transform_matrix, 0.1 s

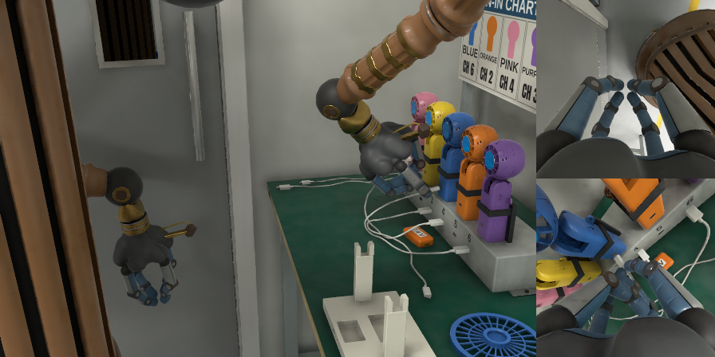R 694 -44 903, 60 -30 -74, -65 35 -67, 0, tips 0 34 114, 10 0 179, -1 -9 139, -11 0 180. L 205 281 670, 16 0 -99, 34 -94 6, 16, tips 0 18 179, 18 0 178, 0 -18 179, -17 0 178. Base. Camera -193 -755 1386, 52 76 -38, 81 -58 -4
right matrix: -0.465 -0.651 0.600 0.694 -0.885 0.353 -0.304 -0.044 -0.013 -0.672 -0.740 0.903; gripper: 0.000; thumb: 0.000 0.034 0.114; index: 0.010 0.000 0.179; middle: -0.001 -0.009 0.139; ring: -0.011 0.000 0.180
left matrix: 0.928 0.337 0.157 0.205 0.341 -0.940 -0.003 0.281 0.147 0.056 -0.988 0.670; gripper: 0.016; thumb: 0.000 0.018 0.179; index: 0.018 0.000 0.178; middle: 0.000 -0.018 0.179; ring: -0.017 0.000 0.178
base: 0.000 0.000 0.000

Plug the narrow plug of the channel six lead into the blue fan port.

right matrix: -0.466 -0.674 0.573 0.694 -0.884 0.387 -0.264 -0.046 -0.044 -0.629 -0.776 0.907; thumb: 0.000 0.034 0.120; index: 0.005 -0.002 0.176; middle: -0.001 -0.015 0.130; ring: -0.007 -0.002 0.177
left matrix: 0.929 0.337 0.157 0.205 0.341 -0.940 -0.003 0.281 0.146 0.057 -0.988 0.670; thumb: 0.000 0.017 0.178; index: 0.018 0.000 0.179; ring: -0.018 0.000 0.178
